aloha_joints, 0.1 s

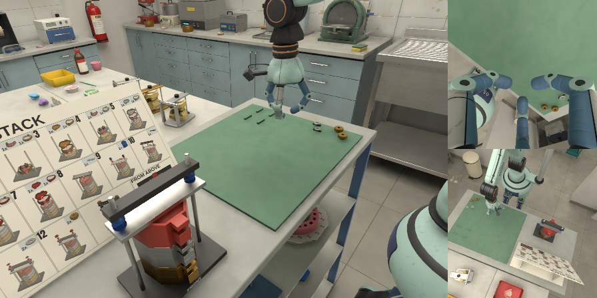R joints 1 7 112 1 57 73, 393 -3 153, -6 1 -100, 28 -96 -3, 32, tips 0 -25 133, 20 11 132, -20 12 132. Torso joints 280. Base. Camera 49 588 476, 59 -61 -53, -74 -67 -5
[0.011, 0.125, 1.946, 0.010, 1.002, 1.269, 0.22, 0.000, -0.025, 0.133, 0.020, 0.011, 0.132, -0.020, 0.012, 0.132, 0.280, 0.000, 0.000, 0.000]

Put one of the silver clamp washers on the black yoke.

[0.123, 0.154, 1.955, 0.014, 0.950, 1.304, 0.23, 0.000, -0.024, 0.132, 0.021, 0.012, 0.132, -0.021, 0.012, 0.133, 0.280, 0.000, 0.000, 0.000]
